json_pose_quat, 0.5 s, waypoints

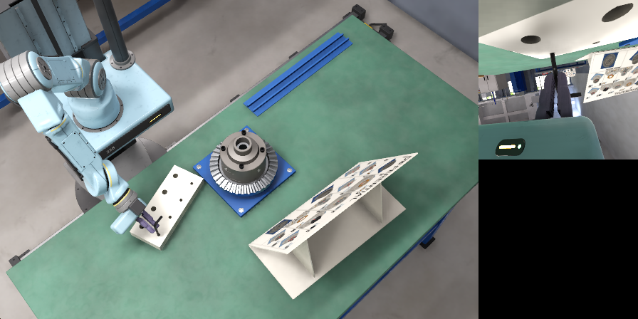R 551 -122 72, 77 19 -61, -24 97 -1, 6. Base. Camera 1176 -290 1453, -39 30 -87, 66 75 -4
{"arm": {"position": [0.551, -0.122, 0.072], "rotation": [0.437, -0.109, 0.892, 0.050], "gripper": 0.006}, "base": [0.000, 0.000, 0.000]}

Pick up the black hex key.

{"arm": {"rotation": [0.435, -0.109, 0.892, 0.051], "gripper": 0.021}}
